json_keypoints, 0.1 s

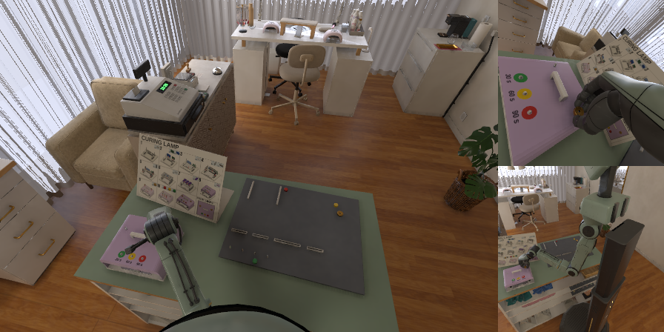R 591 226 110, 2 2 -100, 95 30 3, 17, tips 19 39 148, 31 75 149, 8 75 149, -13 50 69. Base. Camera 109 -13 921, 69 -11 -72, -16 -99 0
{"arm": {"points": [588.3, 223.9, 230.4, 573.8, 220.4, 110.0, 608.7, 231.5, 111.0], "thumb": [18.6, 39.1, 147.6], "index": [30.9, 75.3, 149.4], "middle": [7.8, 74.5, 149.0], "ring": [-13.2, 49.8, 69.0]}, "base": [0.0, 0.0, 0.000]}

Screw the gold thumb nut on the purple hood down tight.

{"arm": {"points": [587.8, 227.9, 230.3, 581.2, 227.2, 110.0, 602.8, 228.1, 110.8], "thumb": [21.5, 52.0, 143.7], "index": [29.8, 68.6, 147.4], "middle": [7.6, 68.8, 146.9], "ring": [-13.2, 50.3, 67.9]}, "base": [0.1, 0.0, 0.000]}
